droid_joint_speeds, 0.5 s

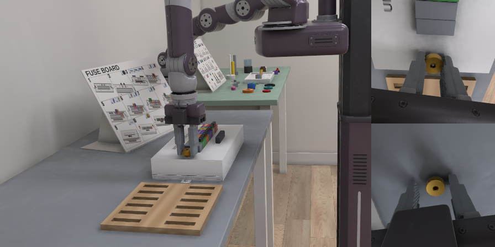R joints 20 108 -18 40 0 49 -18, 566 -375 18, 0 0 -100, -5 -100 0, 48. L joints 38 41 45 93 -151 0 -165, 299 374 78, 0 0 -100, -99 14 0, 26. Torso joints 855. Base. Camera -21 1541 427, 26 -94 -22, -97 -25 -6

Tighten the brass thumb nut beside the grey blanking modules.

[0.00, 0.00, 0.00, 0.00, 0.00, 0.00, 0.00, 0.49, 0.00, 0.00, 0.00, 0.00, 0.00, 0.00, 0.00, 0.57, 0.000, 0.000, 0.000, 0.000]
